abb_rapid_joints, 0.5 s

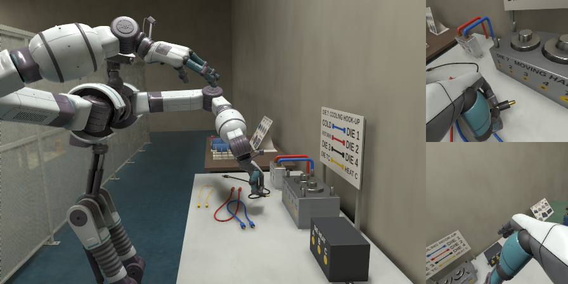R joints 81 115 -33 134 -89 58 -81, 460 -448 623, 56 50 -66, 67 -75 0, 119, tips 21 -14 152, 30 130 154, 6 130 155. L joints 107 16 -117 95 71 -75 153, 696 -60 89, 4 -34 -94, -45 -84 29, 0, tips 24 -45 133, 28 -68 135, 9 -56 79. Torso joints 540. Base. Camera 503 -1480 619, 0 98 -19, 100 0 -3
T_ROB_R: MoveAbsJ [80.6,115.1,-33.5,133.6,-89.1,58.2,-81.5], vmax, fine, tool0;
T_ROB_R: g_MoveTo 119.0;
T_ROB_R: Set_thumb [21.3,-13.6,151.9];
T_ROB_R: Set_index [29.9,129.6,153.6];
T_ROB_R: Set_middle [5.7,130.2,154.5];
T_ROB_L: MoveAbsJ [107.4,15.6,-116.8,95.0,70.6,-75.1,152.6], vmax, fine, tool0;
T_ROB_L: g_MoveTo 0.0;
T_ROB_L: Set_thumb [24.1,-45.3,132.8];
T_ROB_L: Set_index [27.6,-68.4,134.9];
T_ROB_L: Set_middle [8.7,-55.7,79.0];
Set_torso [539.6];
Set_base [0.0,0.0,0.0];

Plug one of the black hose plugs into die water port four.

T_ROB_R: MoveAbsJ [80.7,115.1,-33.5,133.6,-89.1,58.1,-81.4], vmax, fine, tool0;
T_ROB_R: Set_thumb [21.2,-13.5,151.9];
T_ROB_L: MoveAbsJ [99.5,2.2,-110.5,75.4,75.6,-89.2,171.2], vmax, fine, tool0;
T_ROB_L: Set_thumb [28.2,-68.4,119.2];
T_ROB_L: Set_index [32.5,-46.2,119.9];
T_ROB_L: Set_middle [8.7,-55.8,79.0];
Set_base [-0.1,0.2,0.0];
